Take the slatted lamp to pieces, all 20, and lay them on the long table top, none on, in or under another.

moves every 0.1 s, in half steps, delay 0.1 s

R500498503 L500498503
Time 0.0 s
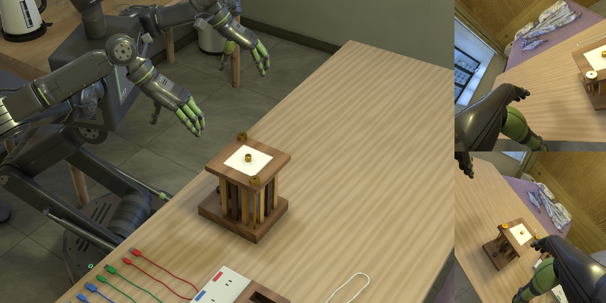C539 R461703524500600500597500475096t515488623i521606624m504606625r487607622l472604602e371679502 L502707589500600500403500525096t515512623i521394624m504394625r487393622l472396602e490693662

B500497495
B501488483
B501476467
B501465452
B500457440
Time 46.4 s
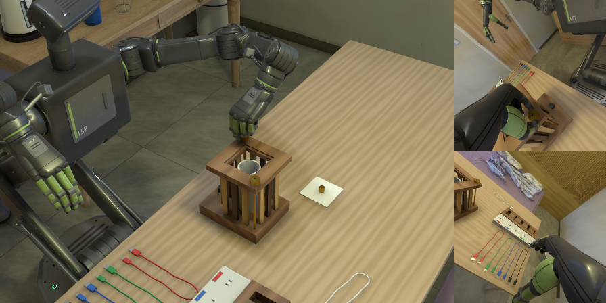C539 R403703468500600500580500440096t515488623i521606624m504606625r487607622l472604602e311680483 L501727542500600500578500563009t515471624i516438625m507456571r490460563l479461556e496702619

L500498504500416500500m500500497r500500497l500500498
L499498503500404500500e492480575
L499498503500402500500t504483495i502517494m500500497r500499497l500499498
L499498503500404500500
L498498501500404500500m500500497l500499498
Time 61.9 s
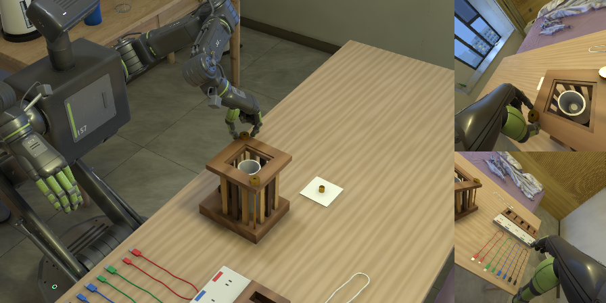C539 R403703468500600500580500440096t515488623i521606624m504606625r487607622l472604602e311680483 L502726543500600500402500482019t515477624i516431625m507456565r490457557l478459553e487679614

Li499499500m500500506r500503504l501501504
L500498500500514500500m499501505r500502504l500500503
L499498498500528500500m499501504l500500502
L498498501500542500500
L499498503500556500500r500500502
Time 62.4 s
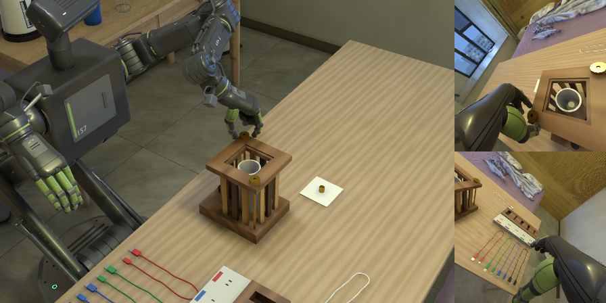C539 R403703468500600500580500440096t515488623i521606624m504606625r487607622l472604602e311680483 L502726542500600500400500496020t515478624i515428625m506457573r490461564l479460558e487680616

L502498504498576501500m500500501r500499501l500500501e514522566
L502498504498590501500r500499501
L500498504500598500500r500499501
L499498503500602500500
L501500502498598501500e511542547
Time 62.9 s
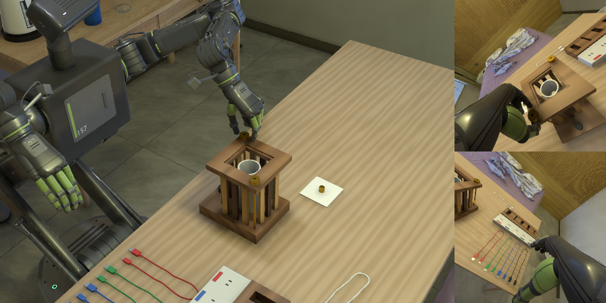C539 R403703468500600500580500440096t515488623i521606624m504606625r487607622l472604602e311680483 L502726542500600501427499568020t515478624i515428625m506457574r490460566l478460559e491687633

L501500502498596501500
L501498502498598501500
L500498500499598503500
L503498501501598502500
L500500500500600500500
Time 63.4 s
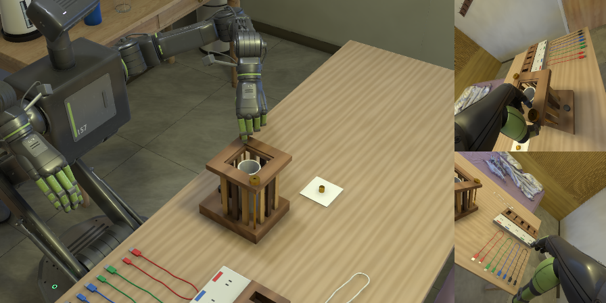C539 R403703469500600500580500440096t515488623i521606624m504606625r487607622l472604602e311680482 L502726542500600501508499600020t515478624i515428625m506457574r490460566l478460559e495698638

L500500500498602501500e507516428
L500498500498602501500
L498498501499590498500
L498498501499574498500
L499498503500546500500
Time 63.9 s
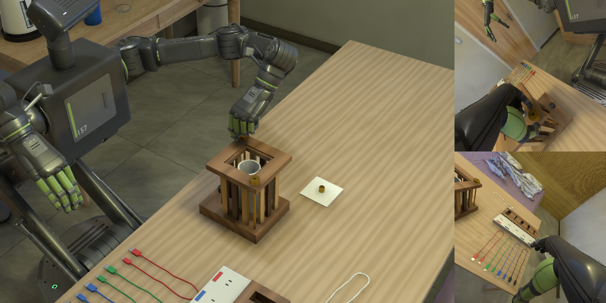C539 R403703468500600500580500440096t515488623i521606624m504606625r487607622l472604602e311680482 L502726542500600500582500557020t515478624i515428625m506457574r490460566l478460559e496703619

hold
hold
Lt500499500i500502500
Lt500496500i500504500
Li500504500
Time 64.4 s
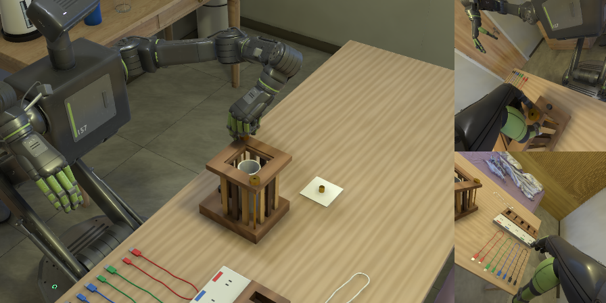C539 R403703468500600500580500440096t515488623i521606624m504606625r487607622l472604602e311680482 L502726542500600500589501545019t515477624i515429625m506457574r490460566l478460559e495703612

Lt500497500i500504500
Lt500497500i500504500
Li500504500
Lt500497500i500504500
Lt500497500i499500500
Lt500501500i500501500
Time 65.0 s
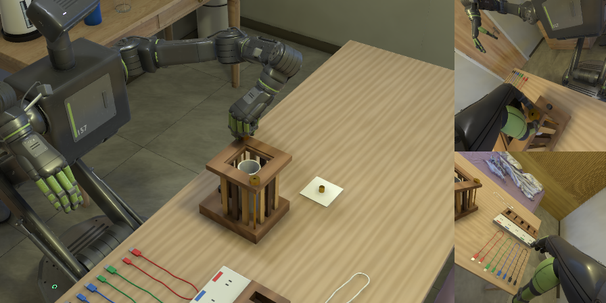C539 R403703468500600500580500440096t515488623i521606624m504606625r487607622l472604602e311680482 L502726542500600500589500546011t516472624i515434626m506457574r490460566l478460559e495703612

L501498502500484500500t500495499i501508498m500500499r500500499
L501498502500458500500t500488497i502514496m500500497r500500497l500500498e506496545
L501498502500432500500t501483495i502517494l501500497
L500498504500414500500i502516495m500500497r500500497
L500498504499404498500i502516495m500500497r500500497l501499498e499488587
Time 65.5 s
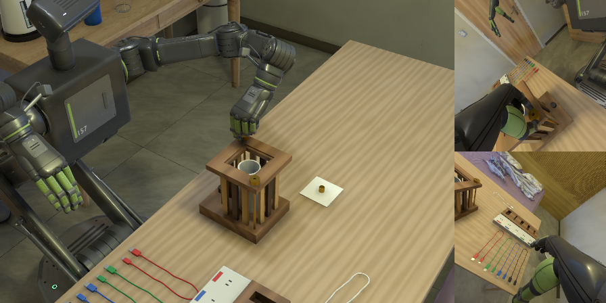C539 R403703468500600500580500440096t515488623i521606624m504606625r487607622l472604602e311680483 L502726542500600501567499574009t515471624i515437625m506457571r490460563l479460557e496702621

L500498504499400498500t503484495m500500497r500500497l500500498
L499498503498402501500m500500497r500500497l500500498
L499498503498402501500m500500497r500500497l500500498e486466545
L498498501498402501500
L498498501499402498500m500500497r500499497l500499498
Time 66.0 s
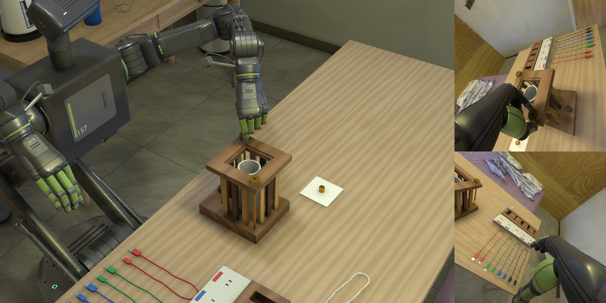C539 R403703468500600500580500440096t515488623i521606624m504606625r487607622l472604602e311680483 L502726542500600501482499598009t515470624i515436625m506457567r490460559l479460554e494697639

L498498501499402498500
L497498499500400500500e487450458
L499498498500400500500m500499498r499499499l500499499
L499498498502402499500
L499498498502408499500e481458421
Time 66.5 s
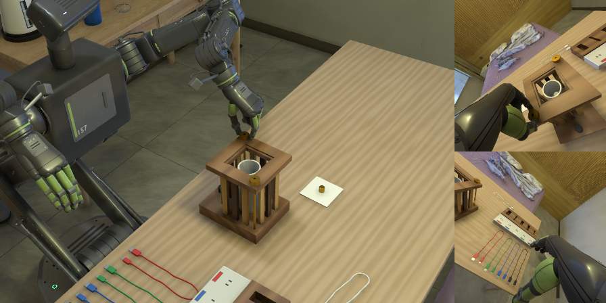C539 R403703469500600500580500440096t515488623i521606624m504606625r487607622l472604602e311680483 L502726543499600499411500545009t514471624i515437625m506456563r490458557l478458552e491685632

L499498498502416499500m500499500r500498499l500500499
L499496498502432499500
L499494498502452499500
L500494500502472499500
L500494500t505484495
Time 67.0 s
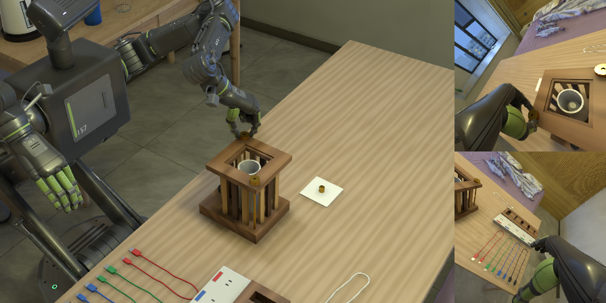C539 R403703468500600500580500440096t515488623i521606624m504606625r487607622l472604602e311680483 L502726543500600500401500485010t513471624i515437625m506455563r490457556l478458551e487678616

L500494500500498500500
hold
L501498502
hold
L500498500
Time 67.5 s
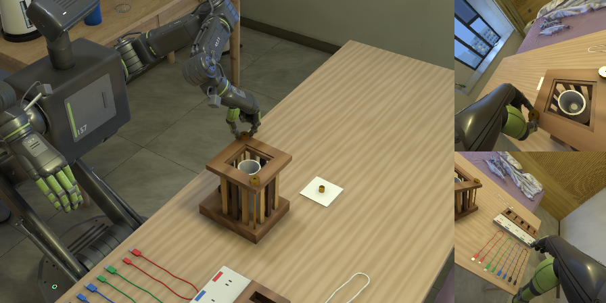C539 R403703468500600500580500440096t515488623i521606624m504606625r487607622l472604602e311680483 L502726543500600500401500483010t514471624i515437625m506455563r490457556l478458551e486678615

hold
hold
L501498502500500500500
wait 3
Lt502490498i501509498
Lt500498500i500502500
Lt500502500i500498500
Lt500503500i500496500
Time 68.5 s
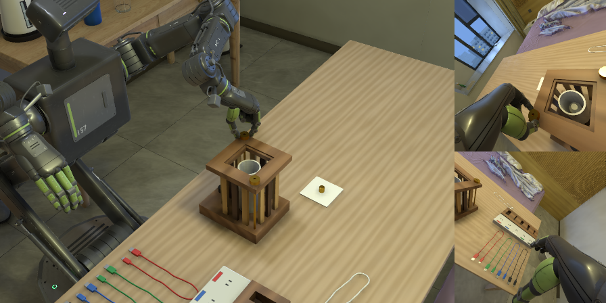C539 R403703468500600500580500440096t515488623i521606624m504606625r487607622l472604602e311680482 L502726543500600500401500483011t515472624i515436626m506455563r490457556l478458551e486678615

Lt500505500i500494500m500500502r500501501l500501501
Lt501506500m500499504r500501502
Lt501503500m500502507r500502506l501502505
Lm500502508r500501504l501501504
L499500503500506500500m500502505r500502506l501501506
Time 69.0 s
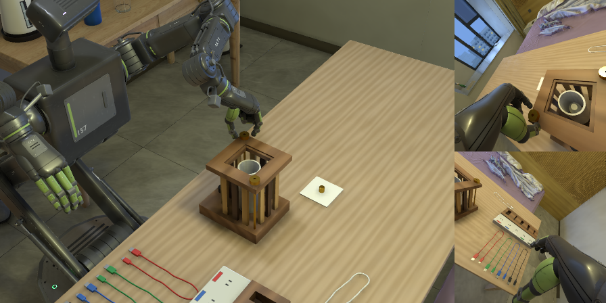C539 R403703468500600500580500440096t515488623i521606624m504606625r487607622l472604602e311680482 L502726543500600500401500483020t515478624i515429626m506456569r490459560l478460554e486678615

L500500500500518500500m500501503r500501505
L500498500500532500500m500500502l500501504
L500498500500546500500r500500502l500500502
L501498502498562501500r500500501
L501498502498582501500m500499501e515526569
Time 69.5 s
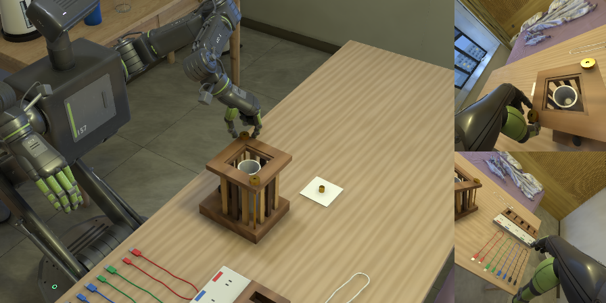C539 R403703468500600500580500440096t515488623i521606624m504606625r487607622l472604602e311680482 L502726542500600501401500511019t515478624i515429626m506457573r490460565l478461560e488680620

L499498503500596500500
L499498503500600500500
L501498502498600501500
L501498502498598501500e510542541
L501498502498598501500
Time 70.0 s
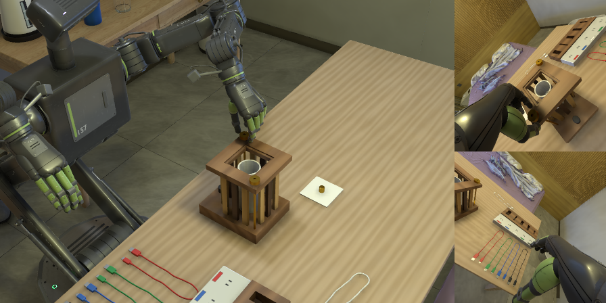C539 R403703468500600500580500440096t515488623i521606624m504606625r487607622l472604602e311680482 L502726542500600501446499584020t515478624i515429626m506457574r490460566l479461560e492690637

L501498502498598501500
L501500502501596502500
L501500502500598500500
L500500500498602501500e509522438
L500498500500602500500
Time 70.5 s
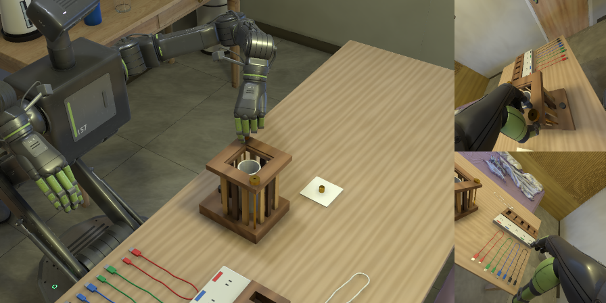C539 R403703468500600500580500440096t515488623i521606624m504606625r487607622l472604602e311680482 L502726542500600500533500594020t515478624i515429626m506457574r490460566l479461560e495700634

L500498500500598500500
L498498501500584500500
L499500503500564500500
L499498503500534500500
hold
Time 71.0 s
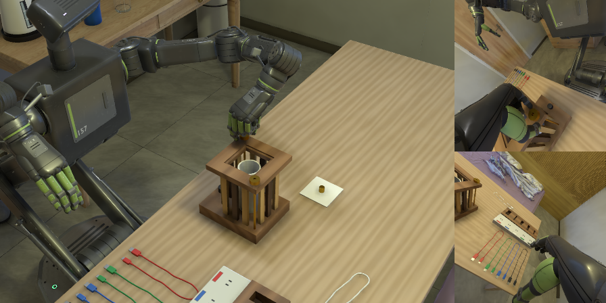C539 R403703468500600500580500440096t515488623i521606624m504606625r487607622l472604602e311680483 L502726542499600500588501547020t515478624i515429626m506457574r490460566l479461560e495703614

L500498504501502497500
Lt500496500i500506500e499492503
hold
Lt500496500i500506499
Lt499497500i500506499
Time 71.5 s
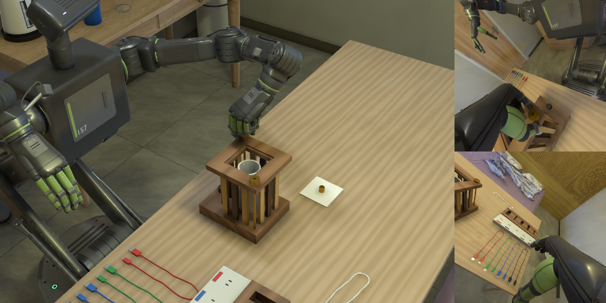C539 R403703468500600500580500440096t515488623i521606624m504606625r487607622l472604602e311680482 L502726542500600500589500545014t515474624i515434626m506457574r490460566l479461560e495701612

Lt500497500i500501500
Lt500497500
Lt500497499i501505499
Lt501491498i502512497m500500497r500500498l500500497
Lt501485496i503518494r500500497l501500497
Lt501485496m500500497
L500498504500494500500t501484495i502518494m500500497r500500497l501499497
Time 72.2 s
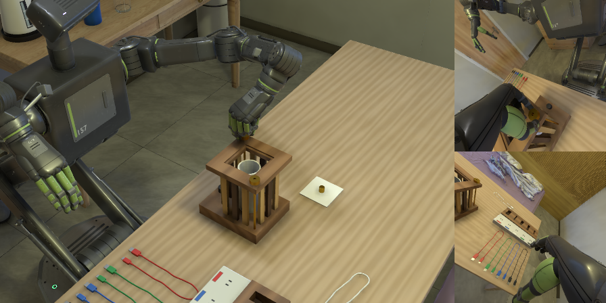C539 R403703468500600500580500440096t515488623i521606624m504606625r487607622l472604602e311680482 L502726542500600500589500545010t515471624i516436625m507456572r490460563l479461557e495702612

L500498504500472500500m500500497r500500497
L502498504500448500500m500500497l500500498
L502498504500426500500m500500497r500500497l500500498e506498578
L502498504498410501500
L502498504497402499500t503484496m500500497r500499497l500499498
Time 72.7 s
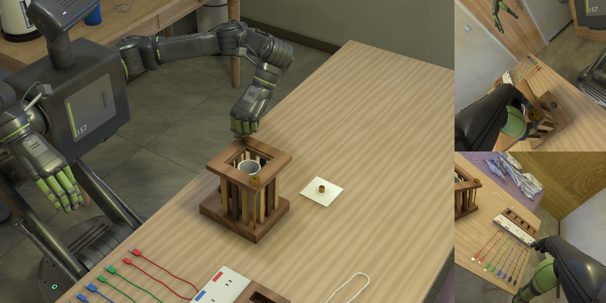C539 R403703468500600500580500440096t515488623i521606624m504606625r487607622l472604602e311680482 L502726542500600501562499579009t514471624i515437625m507456567r490460559l479460554e496702623

L501498502499400498500e488478572
L499498503500400500500m500500497l500499498
L499498503498402501500t504484495i503516495m500499498r500499499
L499498503498402501500
L498498501500400500500e486450493
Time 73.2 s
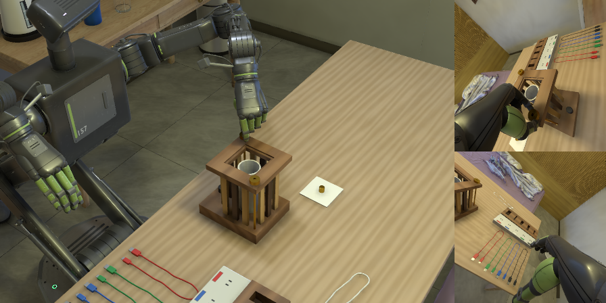C539 R403703468500600500580500440096t515488623i521606624m504606625r487607622l472604602e311680483 L502726542500600500475500597009t514471624i516437625m507456563r490459557l479459551e494696639

L498498501500402500500r499499499l500499500
L499498498501402497500
L499498498502402499500e484450435
L499498498502402499500
L497498499502408499500
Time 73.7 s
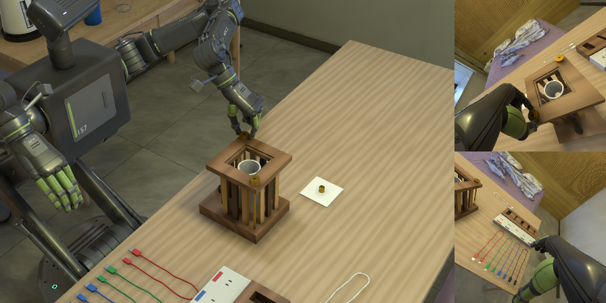C539 R403703469500600500580500440096t515488623i521606624m504606625r487607622l472604602e311680482 L502726543499600500408499540010t514471624i516437625m507455563r490458556l478458551e490684631

L497498499502420499500t506483495
L500496500502440499500e482478445
L500492500502460499500
L500492500502480499500
L499494498500494500500
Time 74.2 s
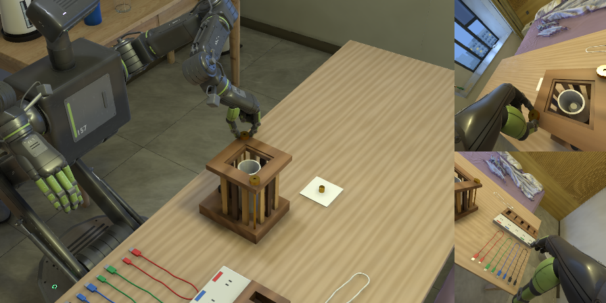C539 R403703468500600500580500440096t515488623i521606624m504606625r487607622l472604602e311680483 L502726543500600500401500484010t514471624i516437625m507455563r490458556l478458551e486677616

hold
hold
L501498502500500500500t507483495
hold
L500498500
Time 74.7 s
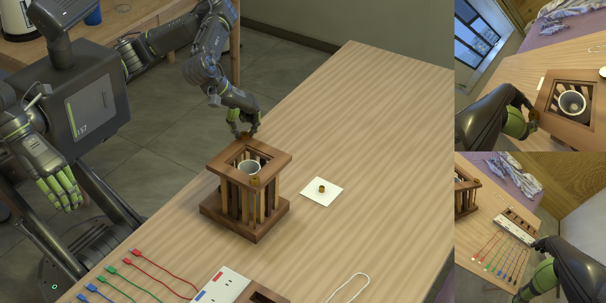C539 R403703468500600500580500440096t515488623i521606624m504606625r487607622l472604602e311680483 L502726543500600500402500482010t515471624i516438625m507455563r490458556l478458551e486677615

hold
L501498502500500500500
hold
hold
hold
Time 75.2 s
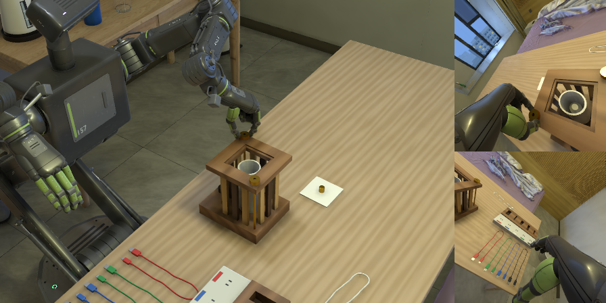C539 R403703468500600500580500440096t515488623i521606624m504606625r487607622l472604602e311680483 L502726543500600500402500482010t517471624i516438625m507455563r490458556l478458551e486677615

Lt503485496i501514496
Lt501493498i500506498
Lt500501500i500499500
Lt500503500i501497500
Lt501504500i501496500
Lt500506500i500493500m500501504r500502502l500501501
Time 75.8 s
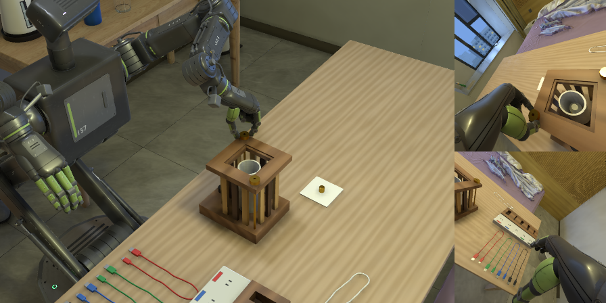C539 R403703468500600500580500440096t515488623i521606624m504606625r487607622l472604602e311680483 L502726543500600500402500482013t516474624i516436625m507455563r490458556l478458551e486677615

Lt499503500m500500506r500502506l501502505
Lm500500506l500501503
Li499499500m499500506l501502505
L500500500500510500500m499501505r500500502l500501504
L499500498500524500500m500500502r500500502
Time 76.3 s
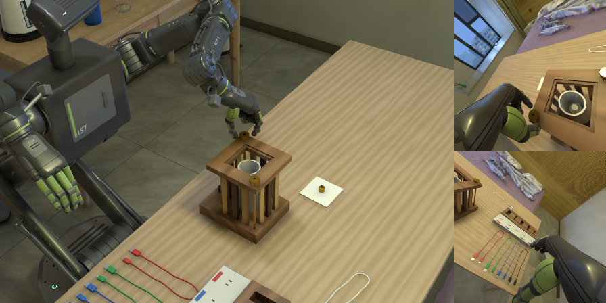C539 R403703468500600500580500440096t515488623i521606624m504606625r487607622l472604602e311680482 L502726543500600500402500482021t516478624i516429625m507456570r490460562l478460555e486677615

L499498498500540500500m500500502r500500502l500500502
L500498500500552500500r500500502
L500498504500570500500r500500502l501500501e515520563
L500498504498588501500m500500501
L499498503499598503500
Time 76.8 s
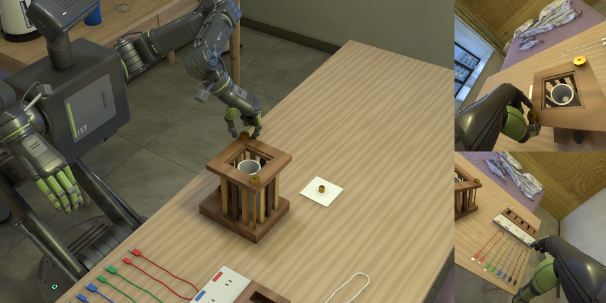C539 R403703468500600500580500440096t515488623i521606624m504606625r487607622l472604602e311680483 L502726542500600501403500524020t516478624i515429625m506456574r490460565l478461559e489680625

L501500502500602500500e514546566
L501498502498602501500
L501498502498598501500
L501498502498596501500
L501498502498596501500
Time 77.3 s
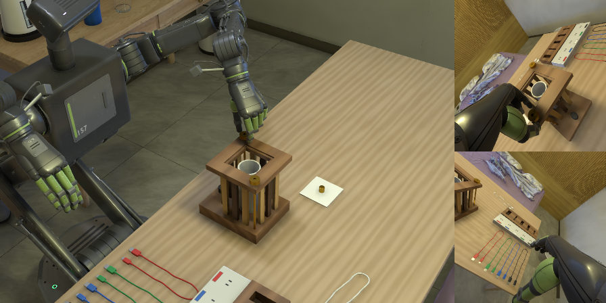C539 R403703468500600500580500440096t515488623i521606624m504606625r487607622l472604602e311680483 L501726542500600501461499592020t516478624i515429625m506457574r490460566l479461559e493692639

L501498502500598500500e513530469
L500500500500600500500
L500500500500600500500
L501500502500600500500e504512416
L500498500500592500500
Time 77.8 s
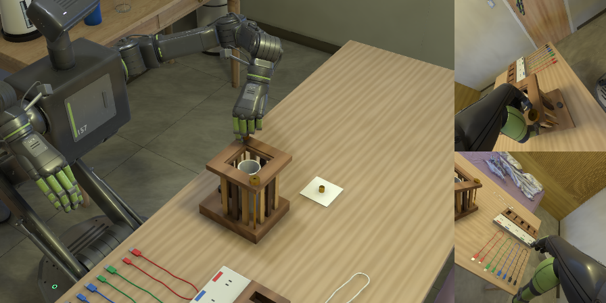C539 R403703468500600500580500440096t515488623i521606624m504606625r487607622l472604602e311680483 L502726542500600500549500587020t516478624i515429625m506457574r490460566l479461559e496701629

L498498501500578500500
L499500503500554500500
L499498503
L499498503502504499500
hold
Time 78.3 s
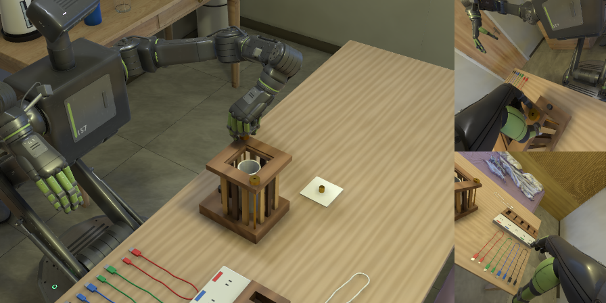C539 R403703468500600500580500440096t515488623i521606624m504606625r487607622l472604602e311680482 L502726542499600499589501545020t516478624i515429625m506457574r490460566l479461559e495702613

Lt499496500i500505500
hold
Lt500496500i500506500
Lt500496500i500506500
Lt500496500i500506500
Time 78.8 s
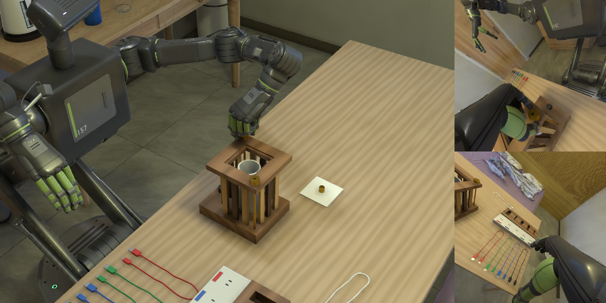C539 R403703468500600500580500440096t515488623i521606624m504606625r487607622l472604602e311680482 L502726542500600500589500545014t515474624i515433626m506457574r490460566l479461559e495702612

Lt500496500i500501500
Lt500498500i500505499
Lt501492498i502511497m500500498r500500499l500500499
Lt501486496i503517495m500500497r500500497l500500497
Lt501484495i503519494m500500497
L502498504500488500500t502483495i503519494m500500497r500500497l501500497
L502498504500464500500m500500497r500500497l501499498e505496543
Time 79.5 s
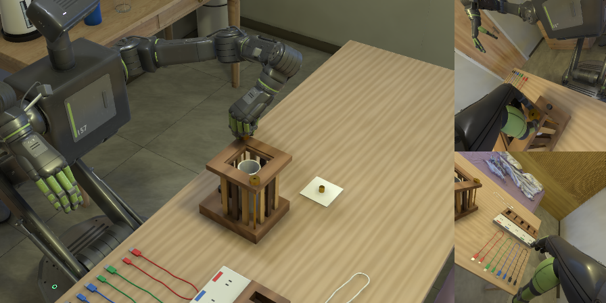C539 R403703468500600500580500440096t515488623i521606624m504606625r487607622l472604602e311680482 L502726542500600500589500545009t515471624i516437626m506456572r490460563l479461557e495702612

L502498504499438498500m500500497l501499498
L500498504499416498500i502519493m500500497r500499497l500500498
L500498504498404501500
L500498504498400501500m500500497r500499497l500500498e492482581
L500498504500402500500
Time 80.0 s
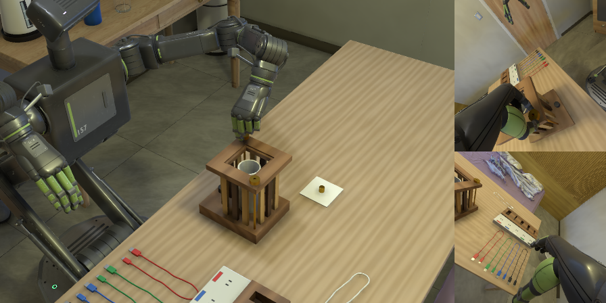C539 R403703468500600500580500440096t515488623i521606624m504606625r487607622l472604602e311680482 L502726542500600501548499588009t515471624i515438626m506456567r490459559l479460554e496701629

L499498503500400500500i503518494m500500497r500499498l500499498
L499498503497402499500
L499498503497402499500e485452511
L498500501500400500500m500499499r500499499l500499499
L498500501500400500500
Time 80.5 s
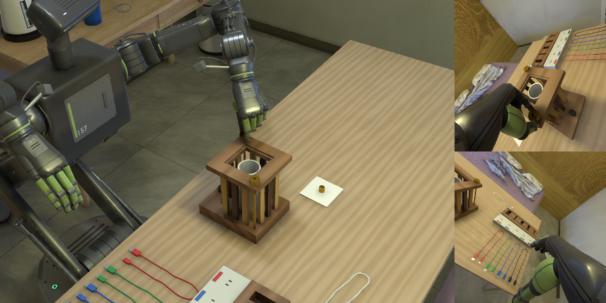C539 R403703468500600500580500440096t515488623i521606624m504606625r487607622l472604602e311680482 L502726542500600500460500592009t514471624i515437626m507456564r490458557l478459552e492692640

L498500501500400500500e484450446
L498500501502400499500
L497500499502406499500
L499500498501414497500e479466422
L499498498501428497500t505483495
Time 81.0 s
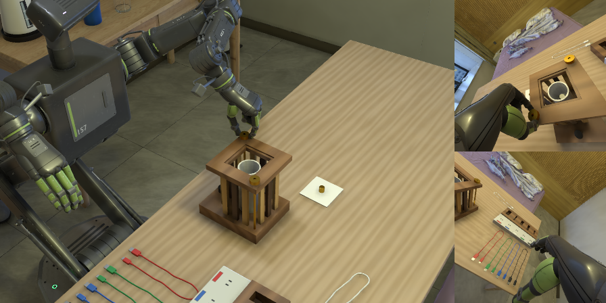C539 R403703468500600500580500440096t515488623i521606624m504606625r487607622l472604602e311680482 L502726542499600500403499525009t513471624i515438626m507455563r490457556l478458551e488680625

L497494499502446499500
L499494498500468500500
L499494498500486500500
hold
hold
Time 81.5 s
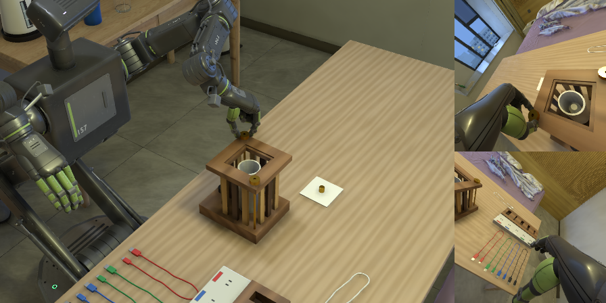C539 R403703468500600500580500440096t515488623i521606624m504606625r487607622l472604602e311680482 L502726543500600500401500483010t513471624i515437626m507455563r490457556l478458551e485676615

hold
L500498500
Lt506482495
hold
hold
Lt503489497i502511497
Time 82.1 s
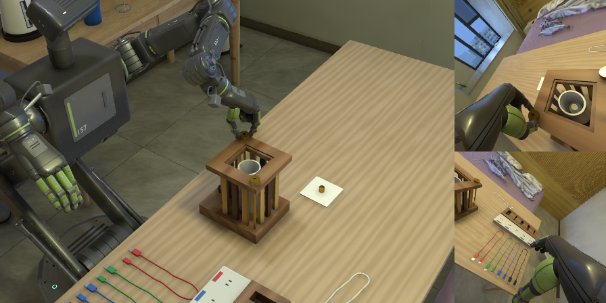C539 R403703468500600500580500440096t515488623i521606624m504606625r487607622l472604602e311680482 L502726543500600500402500483009t515471624i515437626m507455563r490457556l478458551e485676615

Lt500498500i500502500
Lt500502500i500498500
L500498500t500504500i500497500
Lt500507499i500491499m500500502r500501501l500501501
Lt501507500m500500504r500503503
Lt501503500i500495499m500501504r500502506l501502505
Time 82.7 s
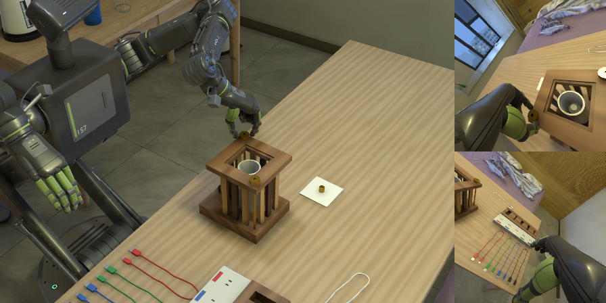C539 R403703468500600500580500440096t515488623i521606624m504606625r487607622l472604602e311680482 L502726542500600500402500483019t514477624i515431626m507455564r490458557l478459551e485676615

Lm500500506r500501504l501501504
L501498502500504500500i500501500m500500506r500500503l501502504
L500500500500518500500t500499500m500500506r500500502l500500504
L500500500500534500500r500500502l500500504
L499500503500548500500r500500502
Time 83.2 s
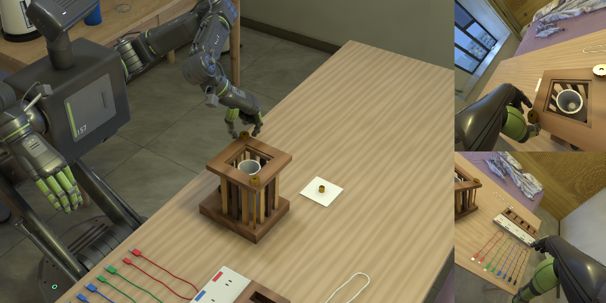C539 R403703468500600500580500440096t515488623i521606624m504606625r487607622l472604602e311680482 L502726542500600500400500492021t515478624i515428625m507456573r490460563l479461558e486676616

L499498503498562501500r500500502
L499498503498582501500r500500502e516526571
L502498504500596500500r500500502
L502498504500600500500
L501500502498600501500
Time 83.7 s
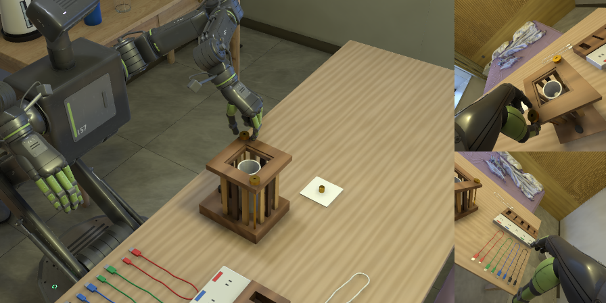C539 R403703468500600500580500440096t515488623i521606624m504606625r487607622l472604602e311680482 L502726542500600501419499559021t515478624i515428625m507456574r490460566l479461560e490683631

L501498502498598501500e512544540
L501498502498596501500
L500498500499596503500
L500500500501598502500
L500498500500600500500
